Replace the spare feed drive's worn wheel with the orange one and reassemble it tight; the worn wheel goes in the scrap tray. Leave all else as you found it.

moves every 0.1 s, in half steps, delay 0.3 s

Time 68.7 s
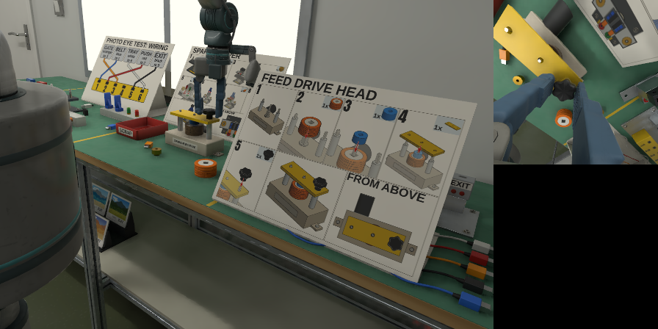C522 R482567499500600499599500490035e444432448

R502498498500500500504
hold
hold
hold
hold
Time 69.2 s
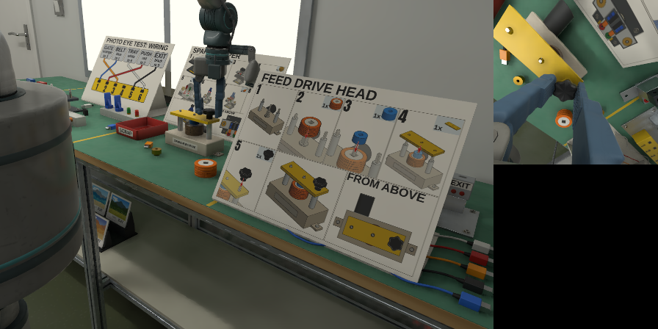C522 R482567499500600500599500490034e444431448

R502498498500492500500
R502498500500482500500
R502498500500472500500
R502498502500464500500
R500498504500454500500
R500498504500446500500
R499498506500442500500
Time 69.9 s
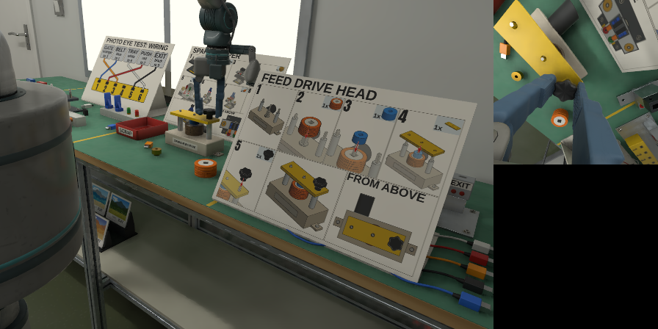C522 R482567499500600500600500502034e444432448

R498498506500440500500
R496498505499440502500
R496498503499442502500
R496498502499442502500
R496498502499442501500
